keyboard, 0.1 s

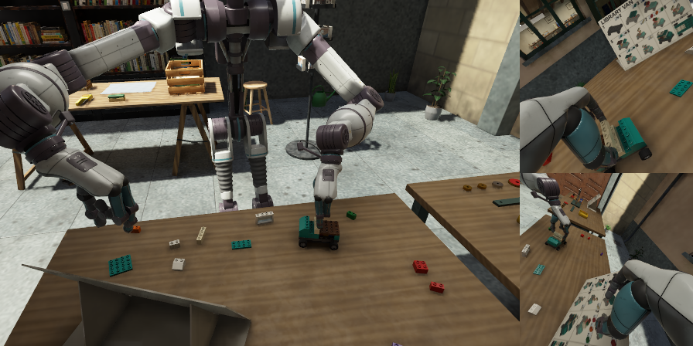R -302 405 483, 0 100 0, 96 0 -26, 26, tips 22 26 153, 22 90 155, 9 54 92. L 185 620 764, -1 100 1, 13 0 99, 37, tips 21 -19 153, 21 -97 155, 9 -56 79. Base. Camera 723, 0 52 86, 100 1 0

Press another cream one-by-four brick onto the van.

R> x1 L> x15
